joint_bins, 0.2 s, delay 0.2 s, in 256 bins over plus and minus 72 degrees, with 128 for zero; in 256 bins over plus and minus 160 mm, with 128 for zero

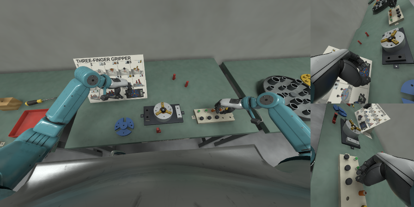R joints -13 51 10 100 77 -63 -54, 352 -415 97, 1 -5 -100, 68 74 -3, 2, tips 16 38 124, 24 54 126, 7 55 126. L joints 32 31 -34 104 50 -74 -11, 467 139 173, 0 0 -100, -65 76 0, 30, tips 15 -24 124, 24 -69 126, 6 -69 126. Torso joints 459. Base. Camera 96 -5 651, 53 -4 -85, -8 -100 0

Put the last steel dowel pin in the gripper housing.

142 124 114 134 122 119 131 0 128 128 128 128 128 128 128 128 128 128 128 128 128 128 128 128 79 128 128 128 128 128 128 128 128 128 128 128 128 128
